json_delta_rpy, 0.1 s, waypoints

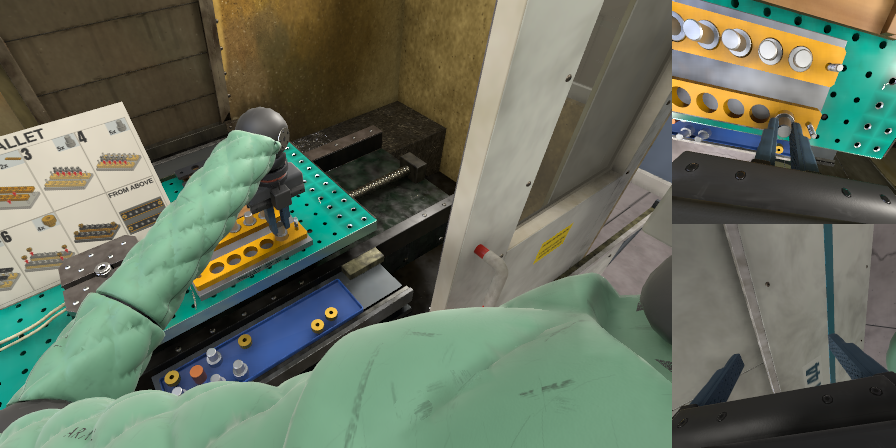R 240 -276 724, 81 8 -58, -57 -10 -81, 110. L 704 211 1015, 0 0 -100, 8 -100 0, 16. Base. Camera 135 370 1568, 64 -32 -70, -49 -87 -4

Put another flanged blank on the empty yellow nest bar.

{"right": {"position": {"x": 0.4, "y": 0.4, "z": 0.0}, "rotation": {"roll": -0.1, "pitch": 0.0, "yaw": 0.0}}, "left": {"position": {"x": -0.1, "y": -0.1, "z": -10.7}, "rotation": {"roll": -0.2, "pitch": -0.1, "yaw": -0.2}, "grip": 0.00}, "base": {"forward": 0.1, "left": -0.1, "turn_left": 0.0}}
